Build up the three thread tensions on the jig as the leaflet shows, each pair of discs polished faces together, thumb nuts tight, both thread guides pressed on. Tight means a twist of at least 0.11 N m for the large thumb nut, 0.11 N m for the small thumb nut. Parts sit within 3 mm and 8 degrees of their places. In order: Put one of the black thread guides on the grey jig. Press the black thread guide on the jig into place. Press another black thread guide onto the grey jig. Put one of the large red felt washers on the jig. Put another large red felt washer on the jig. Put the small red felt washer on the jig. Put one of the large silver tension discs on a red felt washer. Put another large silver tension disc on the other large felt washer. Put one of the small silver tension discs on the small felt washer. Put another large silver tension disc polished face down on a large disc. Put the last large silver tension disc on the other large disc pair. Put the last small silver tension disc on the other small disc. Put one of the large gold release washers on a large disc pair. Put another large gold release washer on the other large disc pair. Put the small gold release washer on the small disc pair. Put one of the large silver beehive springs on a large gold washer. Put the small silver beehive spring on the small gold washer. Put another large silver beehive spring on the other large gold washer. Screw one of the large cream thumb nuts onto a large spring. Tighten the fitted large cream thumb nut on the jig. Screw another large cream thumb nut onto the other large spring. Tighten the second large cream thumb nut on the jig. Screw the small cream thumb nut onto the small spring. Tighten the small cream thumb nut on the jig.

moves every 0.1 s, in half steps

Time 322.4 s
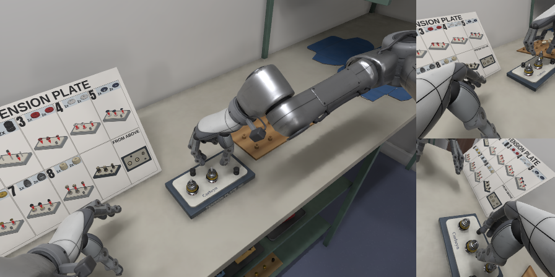C543 R495627368500600501403500524034t514526635i525575636m506576635r489544571e604578393 L445634320537589526531515406104t509510633i525388635m506387635r489387631e405572204

R515468530505516495500
R522488544508524492500e506478499
R528496556510526492500
R529502558512528491500
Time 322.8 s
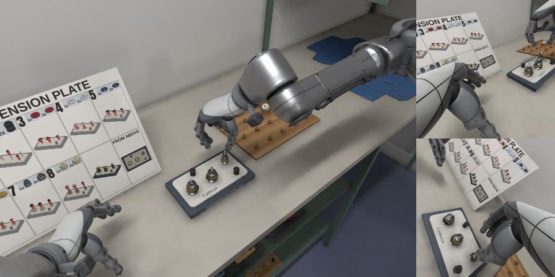C543 R499623377505600506407502538034t514526635i525575635m506576635r489544571e606572393 L445634320538589526531515406104t509510633i525388635m506387635r489387631e405571204

R529506558512528491500
R527498560512528491500
R528496562512528491500
R528496564512528491500
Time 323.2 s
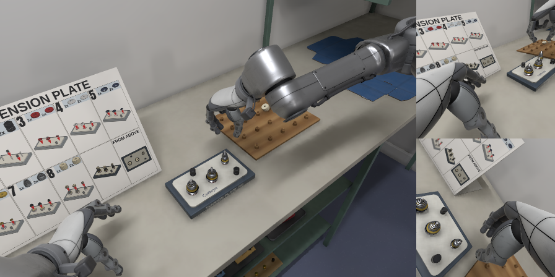C543 R505624390513598512417504556034t514526635i525575635m506576635r489544571e607572393 L445634320538589526531515406104t509510633i525388635m506387635r489387631e405571204

R528498564512528493500
R528498562512528493500
R528498562511528490500
R526498562511528490500e486494505
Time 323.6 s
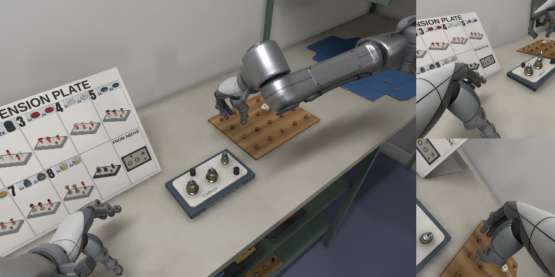C543 R511623404522596516430504572034t514526635i525575635m506576635r489544571e607571393 L446634320537589526531515406104t509510633i525388635m506387635r489387631e405571204

R526500562512528491500
R526502564512528491500
R528502564512528491500
R526502562512528491500
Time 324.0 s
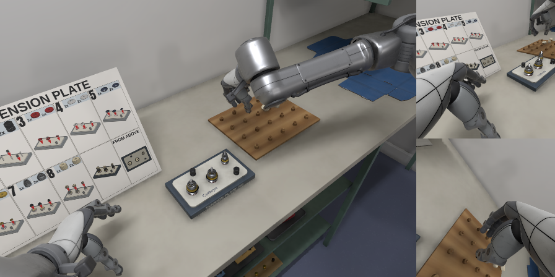C543 R517624418532593517447502584034t514526635i525575635m506576635r489544571e605571393 L445634320537589526531515406104t509510633i525388635m506387635r489387631e405572204

R526500562512528491500
R526500562512528491500
R529500560512528491500e476500505
R525500551512528491500
